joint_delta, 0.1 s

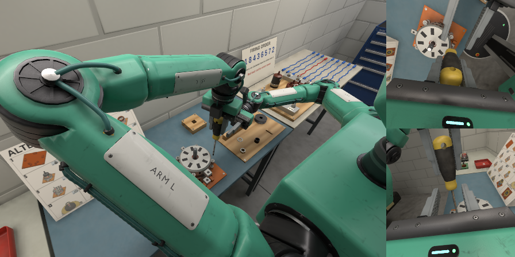R joints 70 49 -80 123 -25 30 101, 420 12 232, -21 98 -5, 98 21 0, 42. L joints 130 26 -107 120 -57 77 16, 411 52 272, 0 2 -100, -93 -37 -1, 31. Torso joints 636. Base. Camera 112 369 700, 57 -41 -71, -58 -82 1

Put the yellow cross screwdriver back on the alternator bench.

R510468481500486465510500 L500500500500500500500469 B500500500
